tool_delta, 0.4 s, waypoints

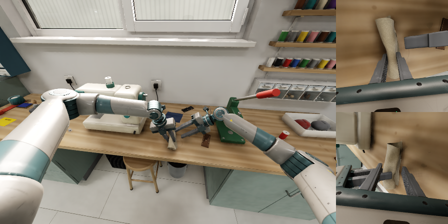R 73 536 491, -79 61 7, 61 79 -5, 56. L 19 559 459, 32 94 11, 95 -32 -8, 25. Base. Camera 589, 0 61 80, 100 0 0

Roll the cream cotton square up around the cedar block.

R503501482500500500500 L499506506536500504494 B500500500
